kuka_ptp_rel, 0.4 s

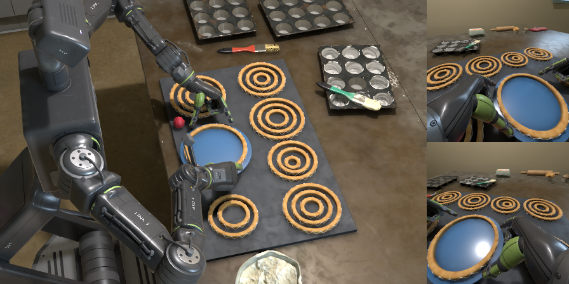R joints 75 58 -104 134 16 -49 122, 402 -87 845, 6 59 -81, 100 -10 1, 72, tips 15 -12 123, 15 106 123, 6 44 74, -10 40 66, -21 39 60. L joints 67 61 -90 126 37 -36 92, 421 94 846, -5 -59 -81, -100 10 -1, 71, tips 15 12 123, 15 -106 124, 6 -43 74, -10 -41 66, -21 -39 60. Torso joints 363. Base. Camera 131 -1134 2288, 15 62 -77, 97 -23 0

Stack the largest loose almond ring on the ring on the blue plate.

R: PTP_REL {A1 7.74, A2 -13.09, A3 1.47, A4 -1.90, A5 11.64, A6 -10.02, A7 -4.36}
R: GRIP(64.7)
R: SET_thumb({thumb_x -0.1, thumb_y 2.5, thumb_z 1.0})
R: SET_index({index_x 0.0, index_y -2.5, index_z 1.0})
L: PTP_REL {A1 4.72, A2 8.93, A3 0.38, A4 4.95, A5 6.40, A6 -3.30, A7 -3.10}
L: GRIP(62.3)
L: SET_thumb({thumb_x 0.0, thumb_y -4.0, thumb_z 1.5})
L: SET_index({index_x 0.0, index_y 3.0, index_z 1.0})
L: SET_middle({middle_x 0.0, middle_y -1.0, middle_z -0.1})
SET_torso({t1 1.1})
